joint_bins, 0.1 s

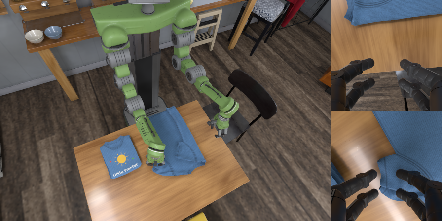R joints 0 14 50 42 49 -134 -14, 592 -200 51, -1 0 -100, 45 89 0, 29, tips 18 -23 147, 18 23 146, -18 23 146, -18 -22 147. L joints 0 11 82 18 49 -133 38, 605 202 170, 10 0 -99, -98 18 -10, 40, tips 18 28 147, 18 -28 146, -18 -28 146, -18 28 146. Torso joints 638. Base. Camera 863 -344 1205, -43 27 -86, 44 90 6

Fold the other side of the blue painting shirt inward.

128 129 125 128 125 132 126 59 128 128 128 128 128 128 128 128 128 128 128 128 128 128 128 128 128 128 128 81 128 128 128 128 128 128 128 128 128 128 128 128 128 128 128 128
